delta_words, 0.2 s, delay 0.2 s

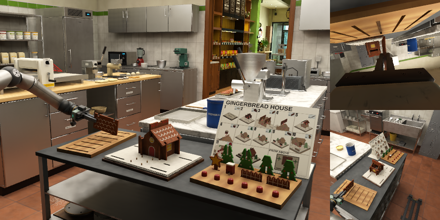R -383 415 1728, 89 28 -36, 40 -9 91, 7. Base. Camera 525, 0 20 98, 100 -1 0

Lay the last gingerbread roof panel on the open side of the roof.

R right 6 up 62 near 4 tipaway 16 cw 1 tipleft 17 close 7 B500500500
